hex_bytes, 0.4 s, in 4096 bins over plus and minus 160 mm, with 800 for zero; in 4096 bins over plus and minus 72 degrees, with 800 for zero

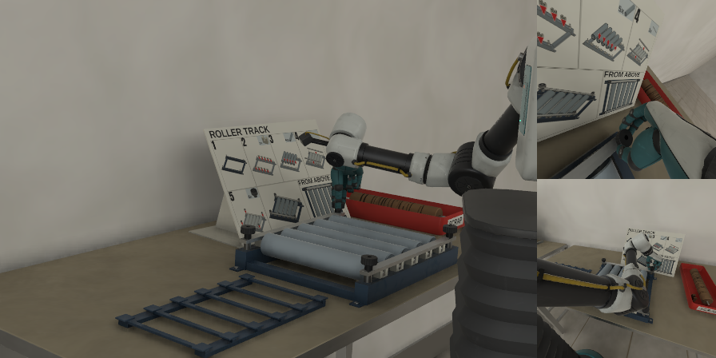R 196 443 1979, -1 100 0, 13 0 99, 21, tips 14 28 124, 25 64 125, 4 65 125, -10 42 56, -22 41 51. Base. Camera 532, 1 19 98, 100 -5 0

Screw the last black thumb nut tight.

8058048027FC7FDAB9EE2800800800800800800800800800800800800800800800800800800
